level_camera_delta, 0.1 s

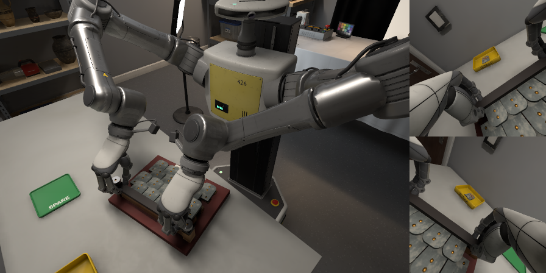R -255 519 417, 0 100 0, -53 0 -85, 11, tips 16 37 133, 25 64 135, 6 64 135, -11 47 60. L -86 521 309, -1 100 0, 53 0 84, 10, tips 17 -39 133, 25 -65 135, 7 -66 135, -11 -47 60. Base. Camera 589, -2 64 77, 100 4 0

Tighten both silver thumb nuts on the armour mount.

R495502503500500500490t501516495i499493498m500492497r500499500 L495500504500500500490t501486496i498507497m500508497r500500500 B500500500
